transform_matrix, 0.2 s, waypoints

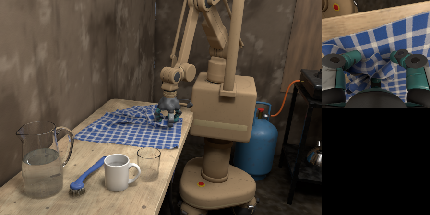R 236 411 35, 0 0 -100, 61 79 0, 60, tips 0 -42 120, 35 20 119, -35 20 119. Camera -14 1713 592, 20 -91 -35, -97 -23 4
matrix: -0.790 0.613 -0.004 0.236 0.613 0.790 0.002 0.411 0.004 -0.001 -1.000 0.035; gripper: 0.060; thumb: 0.000 -0.042 0.120; index: 0.035 0.020 0.119; middle: -0.035 0.020 0.119

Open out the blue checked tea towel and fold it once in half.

matrix: -0.790 0.613 -0.004 0.236 0.613 0.790 0.002 0.412 0.004 -0.001 -1.000 0.034; gripper: 0.067; thumb: 0.000 -0.044 0.119; index: 0.037 0.021 0.119; middle: -0.039 0.022 0.120
